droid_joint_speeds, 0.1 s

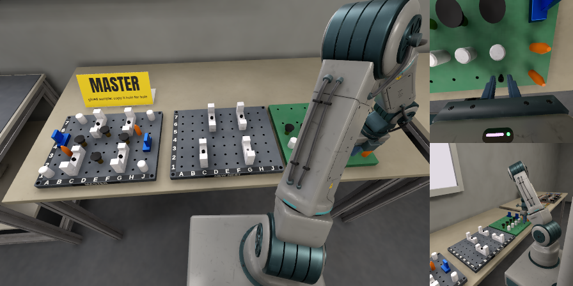R joints 12 34 -44 114 33 45 -79, 374 -331 48, 1 0 -100, 5 -100 0, 24. Torso joints 493. Base. Head -1 54. Camera -4 149 645, 58 -1 -81, -1 -100 0

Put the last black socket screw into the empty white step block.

[0.00, 0.00, 0.00, 0.00, 0.00, 0.00, 0.00, 1.00, 0.000, 0.000, 0.000, 0.00, 0.00, 0.00]
